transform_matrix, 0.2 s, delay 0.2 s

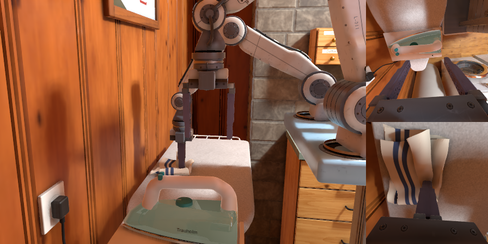R 730 -207 904, 0 0 -100, -100 0 0, 0. L 591 235 1146, -2 0 -100, -100 0 2, 80. Camera 527 915 1319, 17 -96 -21, -98 -17 0
right matrix: 0.000 -1.000 0.000 0.730 -1.000 0.000 0.001 -0.207 -0.001 0.000 -1.000 0.904; gripper: 0.000
left matrix: -0.002 -1.000 -0.018 0.591 -1.000 0.002 0.003 0.235 -0.003 0.018 -1.000 1.146; gripper: 0.080

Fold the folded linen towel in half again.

right matrix: 0.000 -1.000 -0.001 0.702 -1.000 0.000 0.001 -0.210 -0.001 0.001 -1.000 0.912
